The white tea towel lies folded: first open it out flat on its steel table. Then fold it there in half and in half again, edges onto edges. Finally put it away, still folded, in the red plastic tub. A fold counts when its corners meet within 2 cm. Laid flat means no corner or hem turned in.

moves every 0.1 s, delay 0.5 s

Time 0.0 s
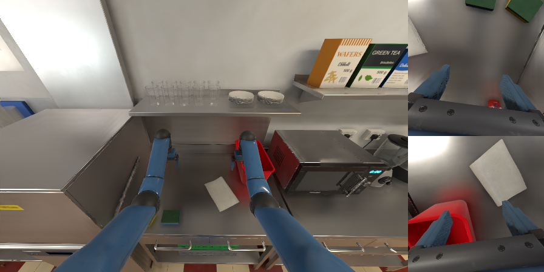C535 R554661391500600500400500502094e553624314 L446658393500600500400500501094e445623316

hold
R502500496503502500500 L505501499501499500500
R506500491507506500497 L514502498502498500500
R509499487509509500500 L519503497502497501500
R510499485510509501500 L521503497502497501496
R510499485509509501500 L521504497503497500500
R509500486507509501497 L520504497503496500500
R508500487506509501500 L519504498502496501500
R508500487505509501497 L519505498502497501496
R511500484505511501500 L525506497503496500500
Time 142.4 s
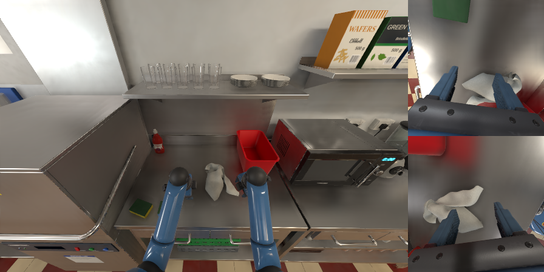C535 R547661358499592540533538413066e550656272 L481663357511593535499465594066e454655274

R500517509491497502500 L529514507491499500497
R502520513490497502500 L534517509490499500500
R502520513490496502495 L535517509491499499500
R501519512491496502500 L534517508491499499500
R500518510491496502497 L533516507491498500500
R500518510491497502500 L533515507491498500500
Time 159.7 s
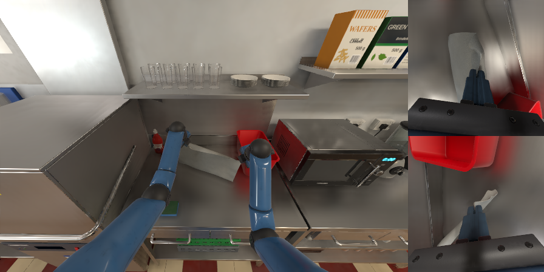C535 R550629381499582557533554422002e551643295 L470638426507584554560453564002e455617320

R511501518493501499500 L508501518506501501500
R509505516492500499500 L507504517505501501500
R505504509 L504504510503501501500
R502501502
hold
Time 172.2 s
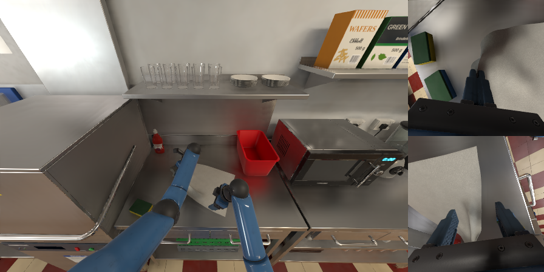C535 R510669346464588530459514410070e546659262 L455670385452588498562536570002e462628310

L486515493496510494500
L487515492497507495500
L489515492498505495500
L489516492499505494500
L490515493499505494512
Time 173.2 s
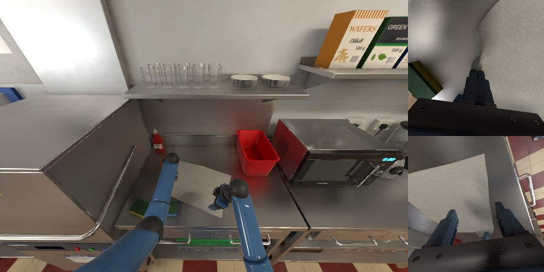C535 R511669346464588530459514410070e547659262 L440686377474596496592526530002e449640300

L499502500
L499502499
L497502499
L488502500501498498500
L479502500501497496500
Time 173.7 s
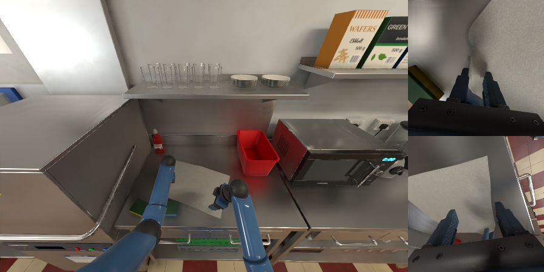C535 R511669346464588531459514410070e547659262 L437689376477597496593524527028e447641299

L475503500501497495500
L476501500502496495500
L481493500503493496500
L488484500503490497500
R500499500 L497475500504487499500
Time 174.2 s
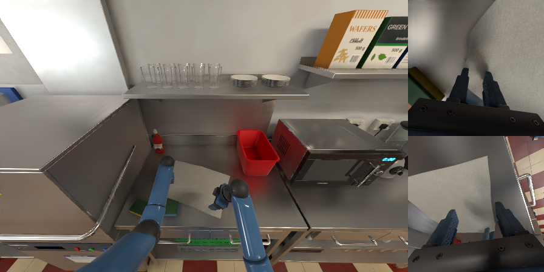C535 R510669346464588531459514410070e547659262 L435690376478597496593522529028e445642299

R500499501500500499500 L506470499506484500509
R499498502501500497500 L513475499507483500500
R497497503501501495500 L517482499508483500517
R497496504500501494500 L518486499509484500500
R497497504500500494500 L519487499509484500509
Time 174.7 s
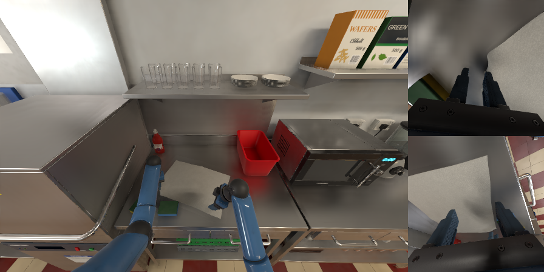C535 R511669346465588530459514410070e547659262 L424688376486599498591513540028e439642298

R497497504501500494500 L519487499508484500500
R497496504501500494500 L520487499508484500508
R497496504501501494500 L520487498509484500500
R497496504501501494500 L520487499509484500508
R497497503500500494500 L519487499509485500500
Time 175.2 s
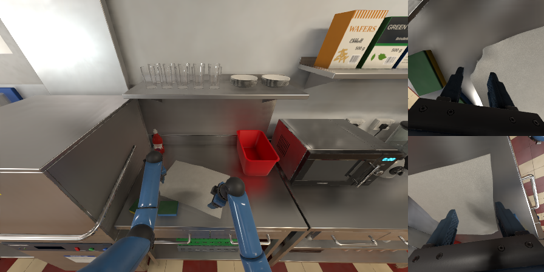C535 R509667348471590531459518411070e545658265 L431675376486599509573505568045e442644295

R497497503500500495500 L518488499508486500500
R498497502501500497500 L511493499505491500500
R500499501
hold
L500500500500500500500
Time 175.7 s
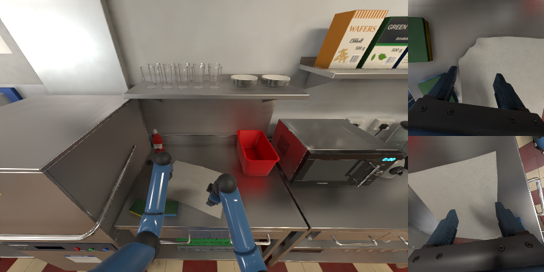C535 R508666350482593533461524411070e541656269 L441668375481596520549491587070e447647292

hold
L499500500499501500500
L496505502497507499500
L492511504495513497500
L490513504493516497500
L489513504493516497500
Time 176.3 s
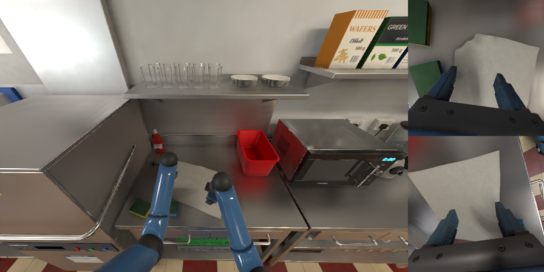C535 R507665351486593534462526411070e540655271 L447665375478594525536484592070e450647290

L490513504493516497500
L490512504493516497500
L491512504493516497500
L490513503493516497500
L490512503493516497500
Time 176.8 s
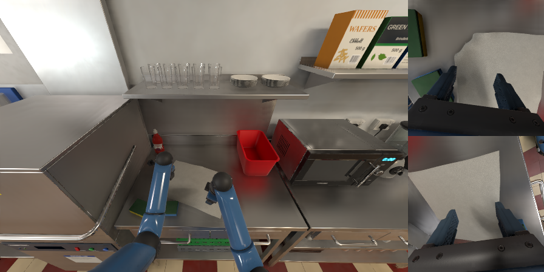C535 R507665351486593534462526411070e540655270 L443670377486597520553490584070e448647292

L490512504494515497500
L491515504494514497500
L493518503495513498500
L496522502497507499500
L498525500499502500500
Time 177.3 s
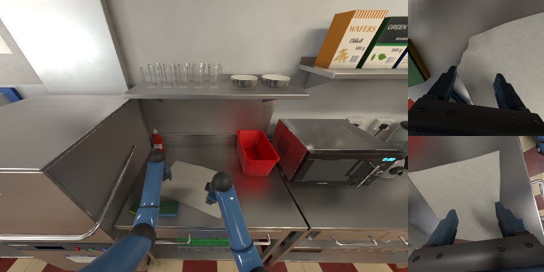C535 R507665351486593534462526411070e540655270 L437677379496599509577497564070e443643297

L500522499
L500516499
L500508500
L500502500500500500490
L503501501
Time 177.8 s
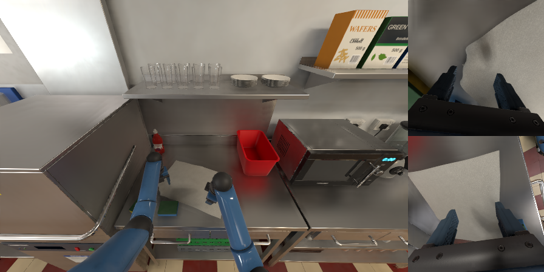C535 R507665351486593534462526411070e540655270 L434688380501600500588499547070e439639301

L505501503500500500478
L506500503
L506500503500500500470
L506500503
L506500503500500500490
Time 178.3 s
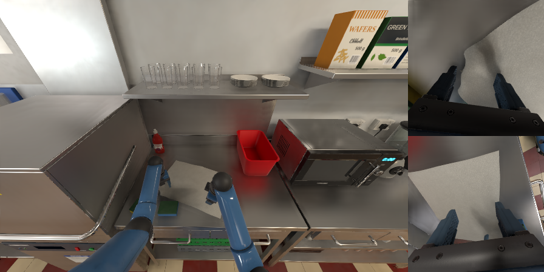C535 R507665351486593534462526411070e540655271 L434693381501600500588499547070e439640301

L506500503500500500490
L505501503500500500490
L505501503500500501490
L505500503500500501491
L506501503500500500492
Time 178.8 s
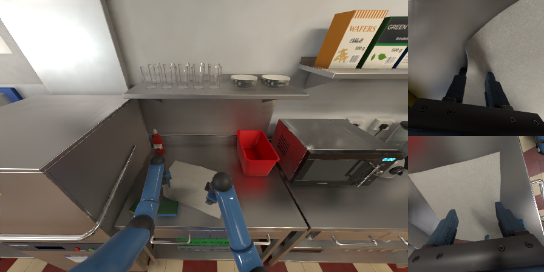C535 R507665351486593534462526411070e540655271 L437693382501600501588498547029e440639302

L505501502500500500497
L503501501
L502501501500500500504
hold
hold
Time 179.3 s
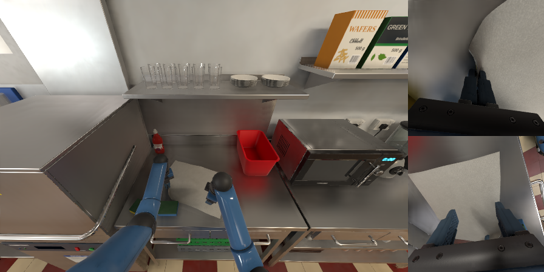C535 R507665351486593534462526411070e540655271 L440693384501600501588499547006e442638304

L500501500500500499497
hold
hold
L500501499500500500509
hold
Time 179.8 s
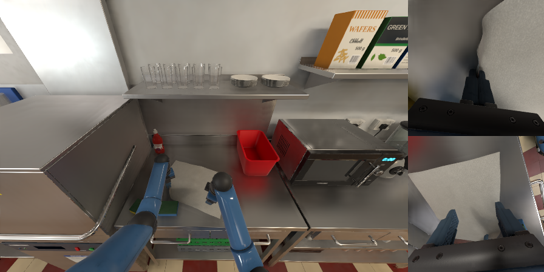C535 R507665351486593534462526411070e540655271 L441693385500600501588499547004e443637305

hold
L500501500
L502494501
L506482503
L513477508
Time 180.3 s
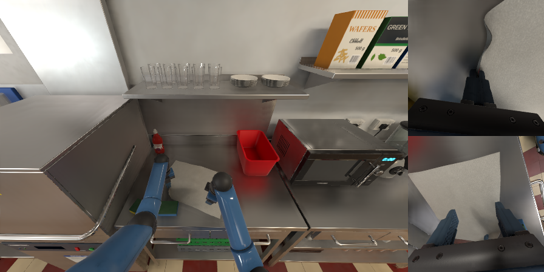C535 R507665351486593534462526411070e540655271 L441693385501600501588498547002e442637304

L520482511
L522495511
L519509509
L513512507500500500512
L506506503
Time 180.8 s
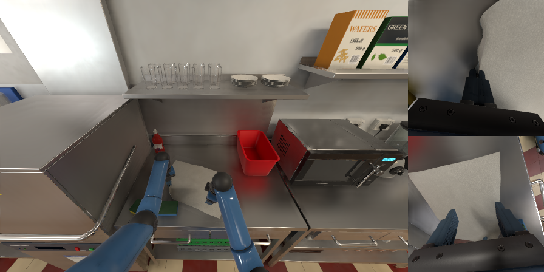C535 R507665351486593534462526411070e540655270 L443688386501600501588498547003e443636305

L501500501500500500525
L500500500
L501500500
L502500500
hold
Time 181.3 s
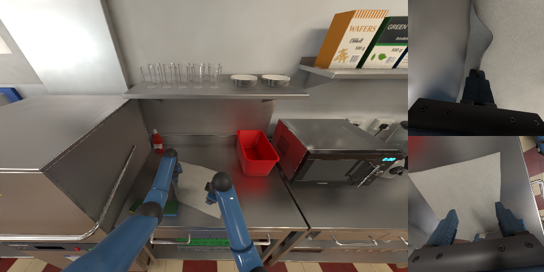C535 R507665351486593534462526411070e540655270 L453689390501600500588499547003e447631310

L501499501
L506500503501500500500
L515501507502500500500
L521501511503500500500
L522501512503500499500
